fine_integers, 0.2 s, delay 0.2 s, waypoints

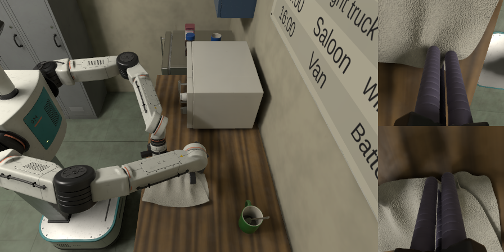R 737 -118 899, -7 34 -94, 84 53 13, 9. L 605 -128 901, 1 -34 -94, -92 -37 13, 11. Camera 725 -676 1842, 1 66 -75, 100 -1 0
73676,-11816,89913,-13650,-25486,-4009,916,60471,-12816,90121,23681,-15656,2862,1069

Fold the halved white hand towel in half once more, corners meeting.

72618,-12154,87641,-13498,-25527,-3959,445,60288,-12777,90173,23655,-15618,2960,649
